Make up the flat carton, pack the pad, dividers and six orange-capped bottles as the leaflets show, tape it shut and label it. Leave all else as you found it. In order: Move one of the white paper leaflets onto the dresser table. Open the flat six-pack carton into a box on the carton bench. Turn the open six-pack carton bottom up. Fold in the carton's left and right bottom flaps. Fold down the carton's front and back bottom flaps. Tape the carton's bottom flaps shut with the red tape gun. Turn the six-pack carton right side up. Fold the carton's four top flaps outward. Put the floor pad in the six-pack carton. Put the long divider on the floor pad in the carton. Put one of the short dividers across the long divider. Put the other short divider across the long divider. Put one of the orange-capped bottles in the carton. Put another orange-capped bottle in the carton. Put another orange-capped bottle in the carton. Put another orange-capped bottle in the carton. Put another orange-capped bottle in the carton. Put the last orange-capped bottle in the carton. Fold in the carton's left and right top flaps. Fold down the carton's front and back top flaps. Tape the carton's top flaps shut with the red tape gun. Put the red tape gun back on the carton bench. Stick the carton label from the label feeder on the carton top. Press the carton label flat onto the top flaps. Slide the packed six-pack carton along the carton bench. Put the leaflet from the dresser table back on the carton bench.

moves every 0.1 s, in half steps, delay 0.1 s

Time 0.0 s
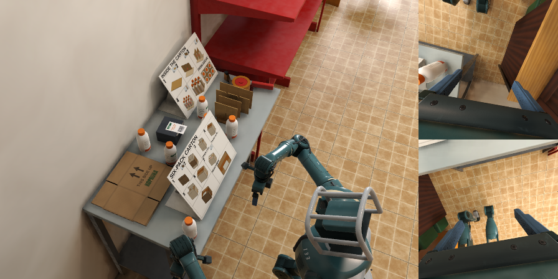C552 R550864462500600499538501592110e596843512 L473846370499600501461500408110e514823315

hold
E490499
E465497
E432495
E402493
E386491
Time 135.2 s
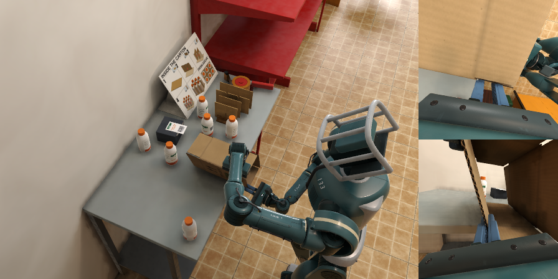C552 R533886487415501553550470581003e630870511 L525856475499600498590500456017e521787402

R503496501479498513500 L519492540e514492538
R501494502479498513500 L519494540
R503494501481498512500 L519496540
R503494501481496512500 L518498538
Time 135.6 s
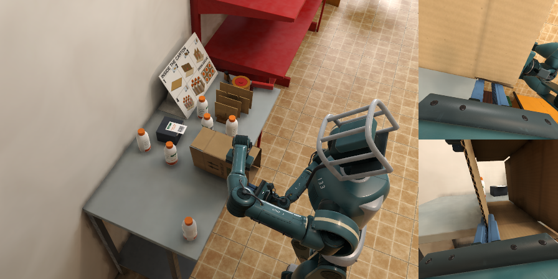C552 R533885489415502553552487584003e631869512 L528854482499600498590500456017e524786409

R503494501481496512500 L516502539
R503496501481498512500 L516504539
R503496503481498512500 L516504537
R503496501481498512500 L516506532
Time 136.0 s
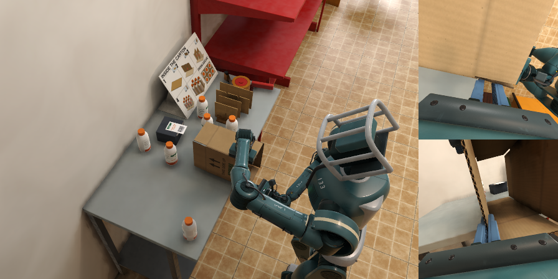C552 R534885490415504552552504585003e633869513 L532853489499600498590500456017e527787417

R503496501483498511500 L515508531
R503496501485498511500 L514508529
R503496501484498509500 L512508529
R501500502483498507500 L513508529
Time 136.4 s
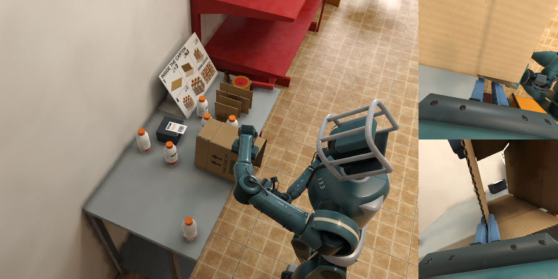C552 R535884491414504551551519584003e635869514 L534854495499600498590500456017e530788422

R501502502483498507500e502500510 L514508527
R501502502484498509500 L514510527
R503502501486498508500 L515510524
R500500500491498504500 L509508516
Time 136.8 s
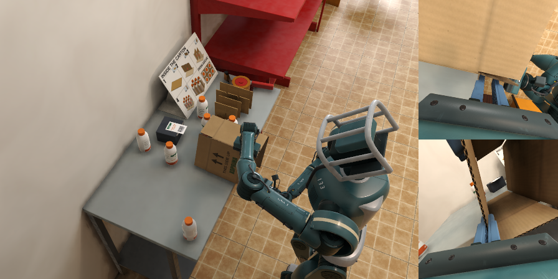C552 R535885492414504551549532581003e636869515 L537856500499600498590500456017e533790427

hold
R498498496
L503502503
hold
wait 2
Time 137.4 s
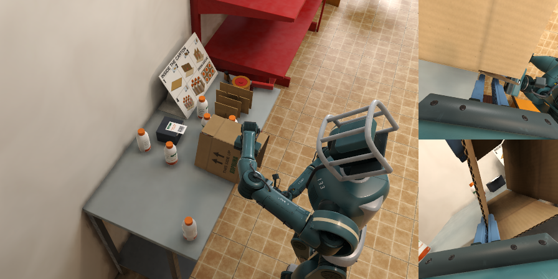C552 R535885493414505550549534580003e636869515 L537856500499600498590500456017e534790427

R498500494509498496500 L496498491
R494498492516498491500 L491494478
R493496490519498490500 L484490468
R493496490521500489500 L482490462
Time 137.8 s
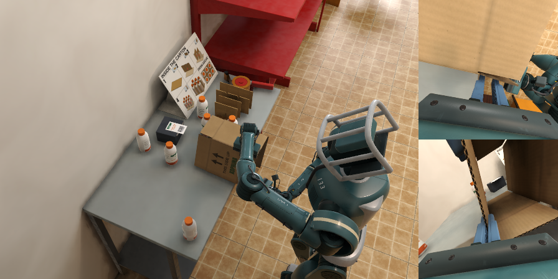C552 R535884491414504550550524583003e635869515 L535855496499600499590500456017e531789423

R496498491521500489500 L478492457
R496500491520500491500 L476494454
R497502493518500492500 L474496450
R498502494516500491500 L476496447
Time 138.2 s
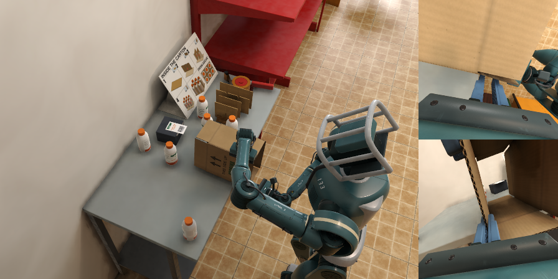C552 R534884490414503551551507586003e634869513 L530854487499600499590500456017e525787414

R498500494512500493500 L473498446
R498500496509500496500 L473500446
L476500449
L479498455e488490457
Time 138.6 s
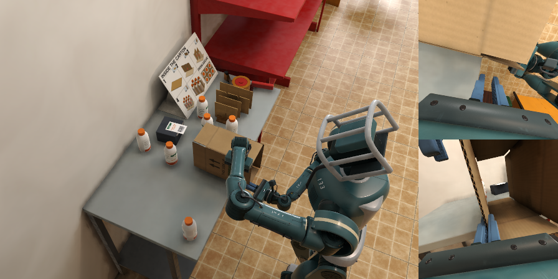C552 R534885489414502551551499586003e633869513 L525853476499600499590500456017e521786402

L482498462
L487500469
L492500482
hold
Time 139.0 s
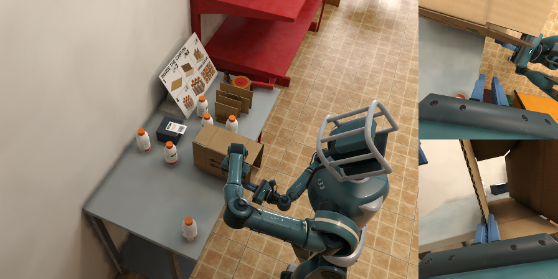C552 R534885489414502551551499586003e633870513 L522853469499600499590500456017e520785396

hold
L500500500
hold
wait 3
R499500498506500498500
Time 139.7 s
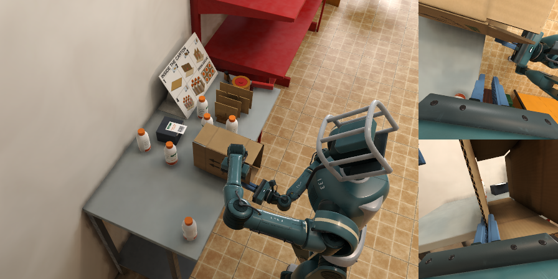C552 R534885489414502551551499586003e633870513 L522853469499600499590500456017e520785396

R497500497512500493500e489496500
R496500495516500491500
R496502495515500494500
R498502494515500494500
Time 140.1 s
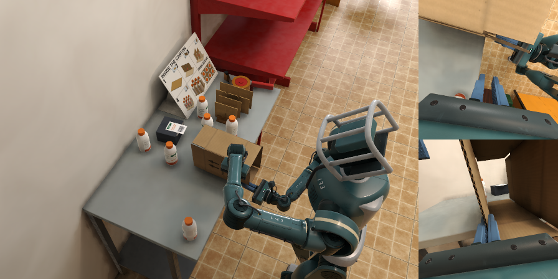C552 R533885488414502551551488585003e631869513 L522853469499600499590500456017e520785396

R498500494515500494500
hold
hold
hold
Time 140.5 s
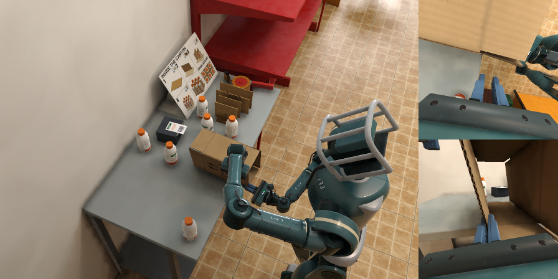C552 R533885487414501552550480584003e631869512 L522853469499600499590500456017e520785396

hold
hold
hold
R499500498500500500500
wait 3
R489498479496500502500 L495500489
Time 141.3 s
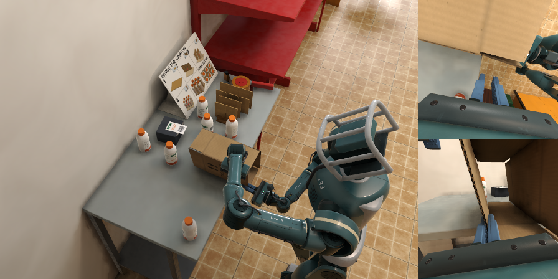C552 R533885487414501552550479584003e630869512 L522853469499600499590500456017e520785396

R479496457493500505500 L489500479
R476498447492500506500 L486500473
R476500449491500504500 L489502474
R474500448491498504500 L489502474
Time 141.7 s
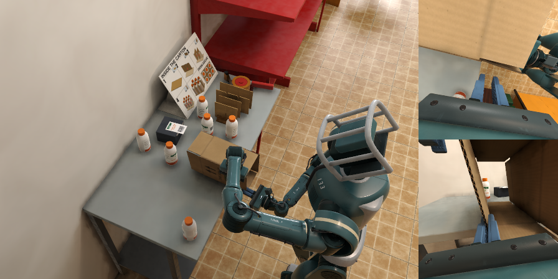C552 R529885479415501552551484584003e625871503 L520853465499600499590500456017e519785391

R473498446491498504500e467502458 L488502472
R474500444491500504500 L488502472
R476500443491500504500 L488502472
R477500445491498504500e463494459 L488500472
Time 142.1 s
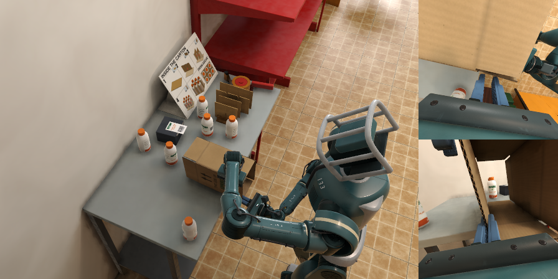C552 R523884467415501552552490585003e619872493 L518854459499600499590500456017e518785385

R479500450491498504500e457490470 L489500474
R484498468 L491500484
hold
hold
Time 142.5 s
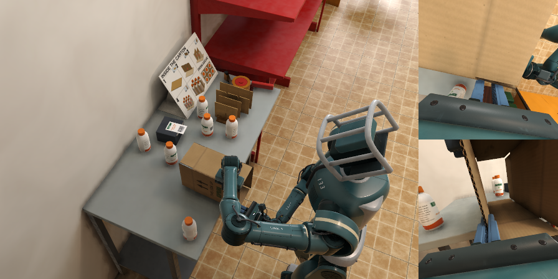C552 R520884459414502552552495586003e613870488 L515854454499600499590500456017e518785382

hold
R500502500498500501500 L503500501
L504500505
R501502502496500502500 L504500509
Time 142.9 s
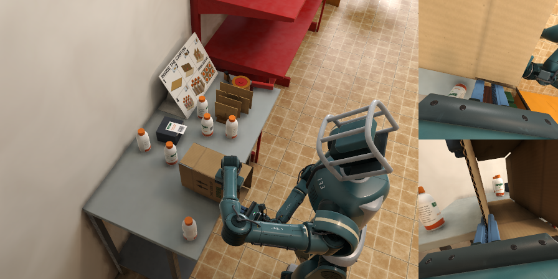C552 R520884459414502551551496586003e613870488 L516854455499600499590500456017e518785382

R501500502494500502500 L505500513
R501502502 L505500513
R501502502496500502500 L507502512
R501502502496500502500 L505502511
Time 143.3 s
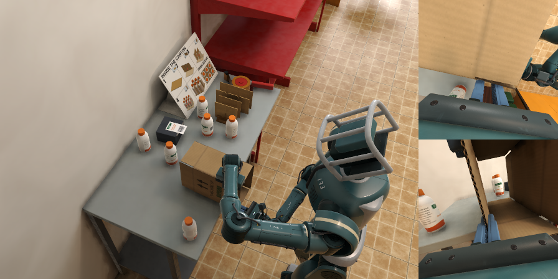C552 R520884459414502551551499586003e614870489 L517854457499600499590500456017e518785384

R501500502496500502500 L505500513
R501500502496500502500 L505500513
L507500512
R500500500498500501500 L507500512
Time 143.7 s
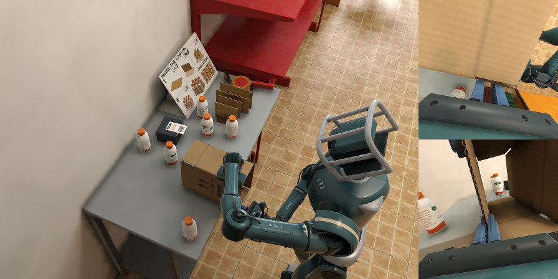C552 R520884460414503551551504586003e614871489 L518854459499600499590500456017e518785387

R500500500496500502500 L507500512
R503500501494498502500 L508502514
R503502501494498502500 L508502514
R500500500494500502500 L506502515
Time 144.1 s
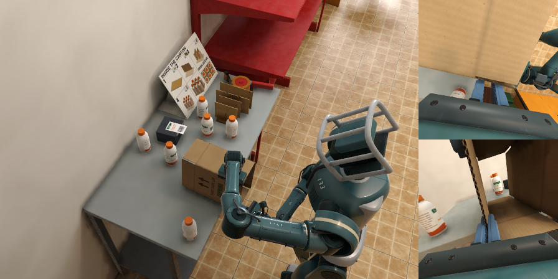C552 R521884460414503551551509586003e615871490 L519854461499600498590500456017e518785389

R500500500494500502500 L505502513
R500500500494500502500 L507502512
R502500499494498502500 L508502514
R500500500494498502500 L508504514
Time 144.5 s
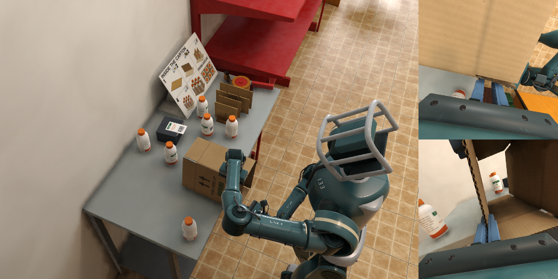C552 R521884461414503551551515585003e616871490 L520854464499600498590500456017e519785391

R500502500494500502500 L507504512
R500500500494500502500 L507504512
R500500500494500502500 L507502512
R500500500494498502500 L507502512
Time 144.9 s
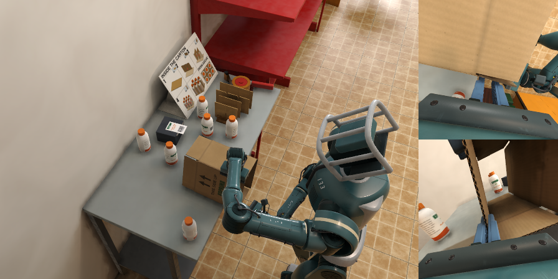C552 R521884462414504551550521584003e616871490 L521855466499600498590500456017e519786393

R500502500494498502500 L507504512
R500502500494498502500 L507504512
R500502500494500502500 L508504514
R500502500494500502500 L508504514
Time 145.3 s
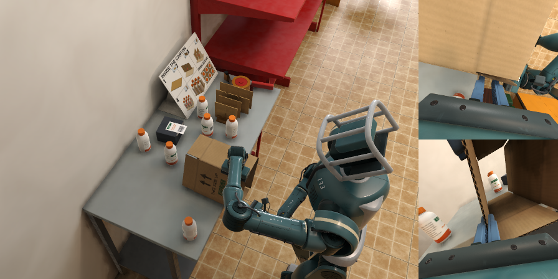C552 R521884462414504550549526583003e617871491 L522855468499600498590500456017e519786396

R500502500494498501500 L506504515
R500500500494498501500 L506504515
R500500500494498502500 L508504514
R500500500494500502500 L508504514
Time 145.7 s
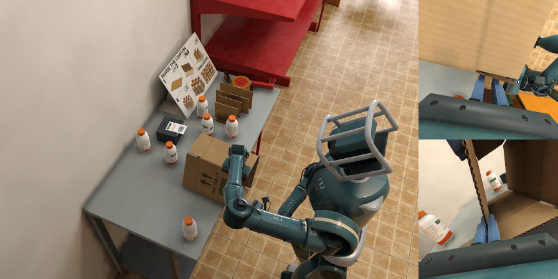C552 R522885463414505550549532581003e618872491 L523856470499600498590500456017e520787398

R500502500496500502500 L508504514
R500502500496498502500 L508504514
R502502499494498502500e497500508 L508506514
R502502499494498501500 L506506515
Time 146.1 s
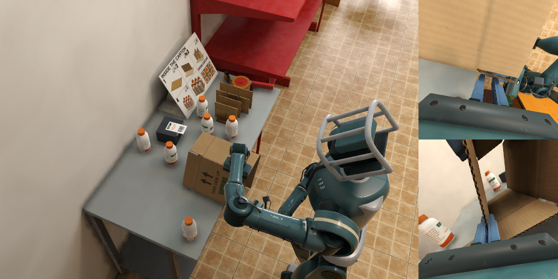C552 R522885463413504550547538580003e618872492 L525857472499600498590500456017e520787400

R500500500496500502500 L505506513
R500500500496500502500 L505506513
R500500500494500502500 L507506512
R500502500494498502500 L507506512
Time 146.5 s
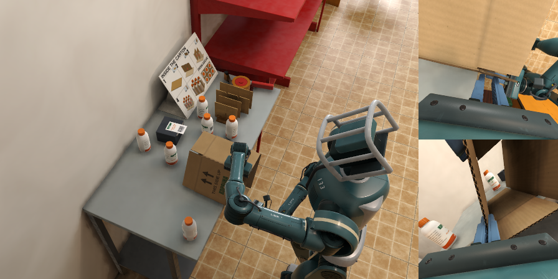C552 R522885464413505550547542578003e618872493 L526857474499600498590500456017e521788402

R500502500494498502500 L505508513
R500502500494498502500 L505508513
R500500500494500502500 L505508513
R500500500496500502500 L505508513
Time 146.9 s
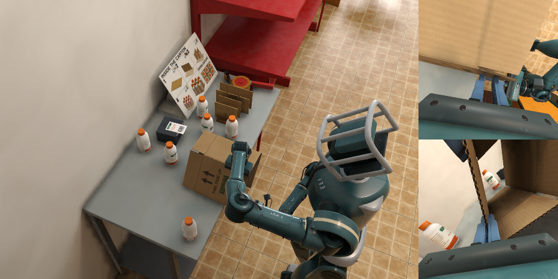C552 R522885464413505549545549575003e619872494 L527859476499600498590500456017e521789404

R500500500494500502500 L505508513
R500500500494500502500 L505508513
R502502499496498502500 L505508511
R501502497496498502500 L505510511
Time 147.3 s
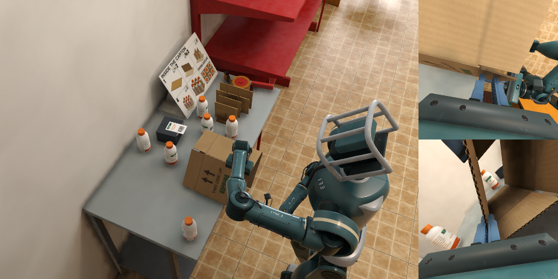C552 R523885465413506549544554572003e620872494 L527860478499600498590500456017e522790407

R499502498494500502500 L505510513
R499500498494500502500 L505510513
R501500497496498502500 L505510511
R501500497496498502500 L507510510
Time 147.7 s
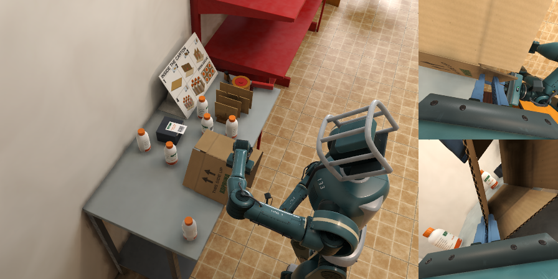C552 R523886465413506548542559569003e620872494 L528861480499600498590500456017e523791409

R501500497494500502500 L507512512
R499500498495500504500 L505512513
R499500498497498503500 L505512511
R499500498496498502500 L504510509
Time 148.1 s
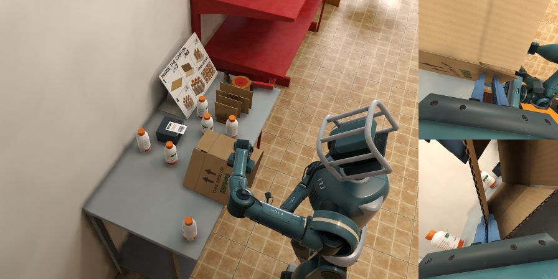C552 R523886466413507548541563566003e621872494 L529863482499600498590500456017e523792410

R501500497496498502500 L505510511
R499500498494498502500 L505512511
R499500498494498502500 L505512511
R499500498496500502500 L504512509
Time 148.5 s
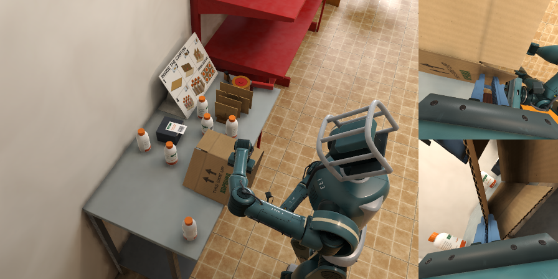C552 R523886466412507547539568562003e622872495 L530865484499600498590500456017e524793412

R499500498496498502500 L504512509e504502509
R499500498494498502500 L504514509
R499502498494498502500 L505518511
R498502501500500500500 L498502501500500500500
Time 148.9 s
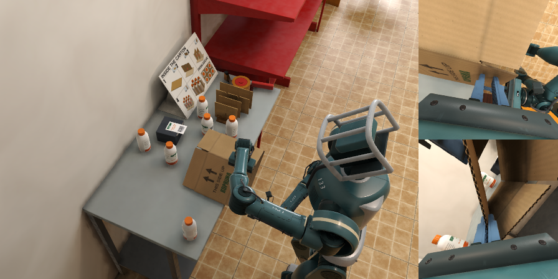C552 R524886467412505547536572559003e622872496 L531865485499600498590500456017e525793414

R499504498500500496500 L497502497
hold
hold
hold
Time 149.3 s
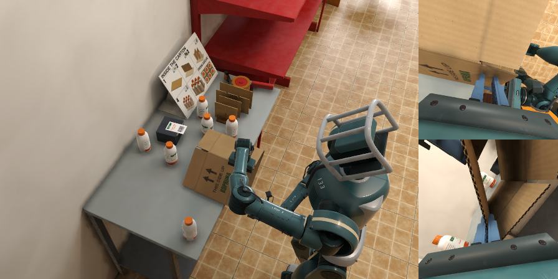C552 R523886467412506547536572559003e622872495 L530865485499600498590500456017e525793413

R499502498500500500500
hold
R497504493506498493500 L495496489502500499500
R496504484515498485500 L491484473504500498500
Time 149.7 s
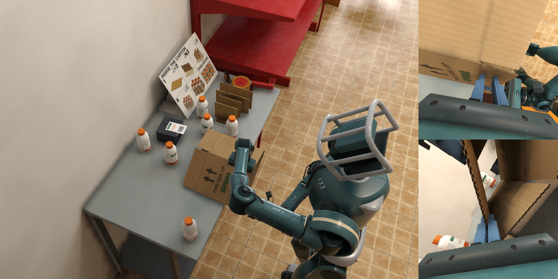C552 R523887466412507547537570561003e622872495 L530865484499600498590500456017e524792412

R495500483523498484500 L485472461
R494500485527498482500 L478464453
R494500492530500483500 L472464449
R494500492528500484500 L471466447
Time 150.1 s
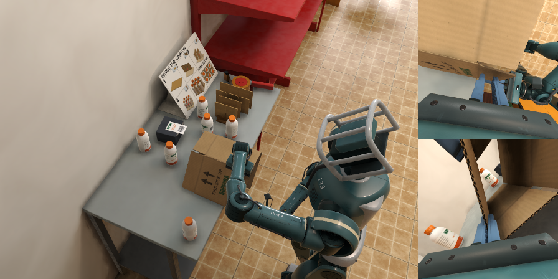C552 R522886463412507548544553573003e620872492 L526858475500600500590500456017e521788402

R494500492528500484500 L469468443
R494500492530500483500 L469470442
R494500492530500483500 L466470436
R494502492530500483500e485494495 L467472432
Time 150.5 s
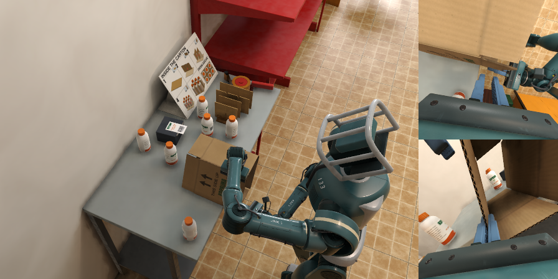C552 R521885461413506549548531582003e618871490 L520851462500600500590500456017e518784388

R494502492528500484500 L467476432
R495504493526500485500 L468478435
R495504493522500486500 L472480438
R495504493521500487500e484496498 L474484444
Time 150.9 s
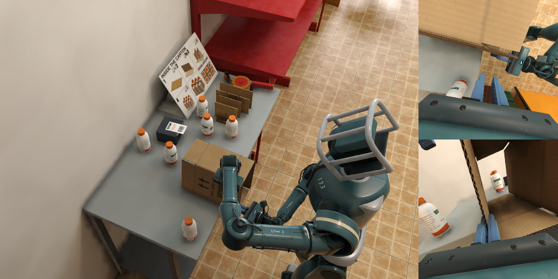C552 R520885459413505550550509586003e615870489 L513846448500600500590500456017e518782374

R498504494516500491500 L478488459
R499504498510500493500 L484490472
R500504500 L492492486
hold
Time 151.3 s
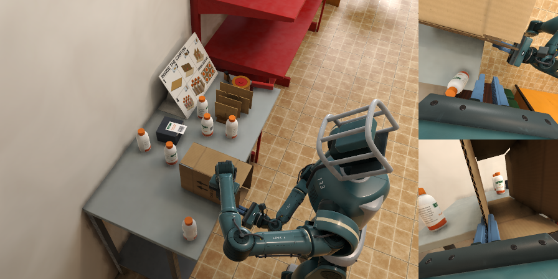C552 R520885458414504550550500586003e613870489 L510844441500600500590500456017e519782368

hold
hold
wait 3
L493492473500498500497
L484484448500498500494e511490450
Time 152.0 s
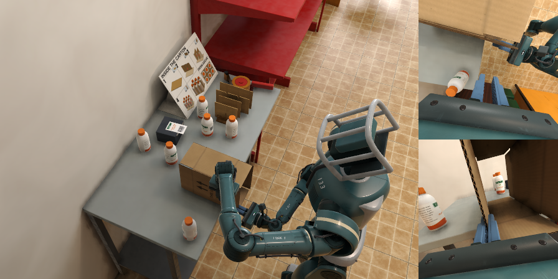C552 R520885458414504550550500586003e613870489 L510844441500600500590500456017e519782366

L482480436
L482482438500498500500
L482482438
L482480438500498500497
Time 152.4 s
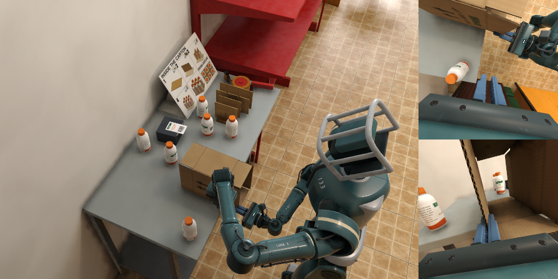C552 R520885458414504550550500586003e613869489 L506840428499600500591501457011e523780353

L483480440
L483480444
L489488463
hold
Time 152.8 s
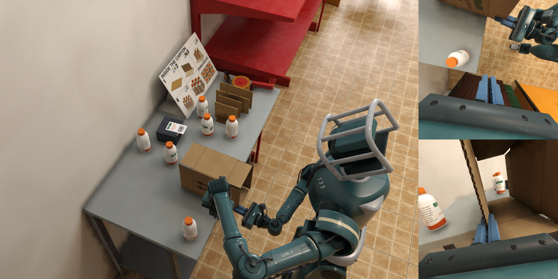C552 R520885458414504550550500586003e613869489 L503836416499600500591501458005e527781344

hold
L499500503498498501500
hold
hold
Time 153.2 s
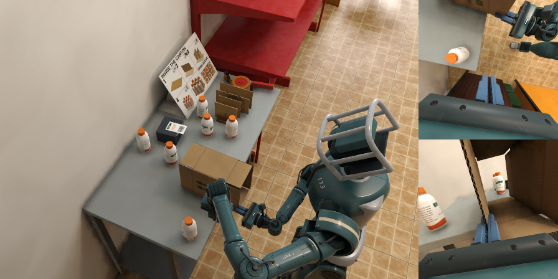C552 R520885458414504550550500586003e613869489 L503835415499600500591501459005e527781345

R499486507499498498500 L498498496
R498470512499496498500 L498496494
R499458513500496500500e498498531 L499496492
R499458513500496500500 L501496491
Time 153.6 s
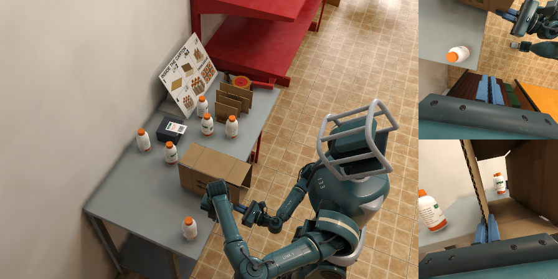C552 R520881460413505548548500587003e613869493 L502835414499600500591500459005e527781344

R497454519497494493500 L500496489
R495452524496492484500 L498494490
R494452527494492481500 L499494492
R494454527494492481500 L499494492
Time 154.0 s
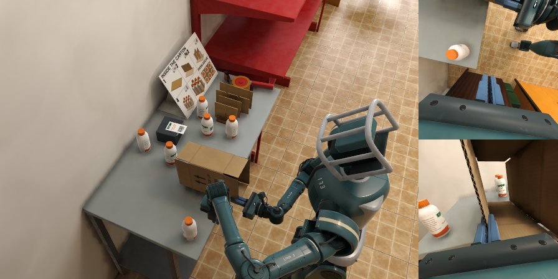C552 R519873463411512544544499590003e614869498 L502834413499600500591500459005e528781342

R494454527493492479500 L499496492
R496454526493490479500e486488528 L499496492500498500500
R495454524493490479500 L499496492e506492493
R495454524493492479500 L498494490
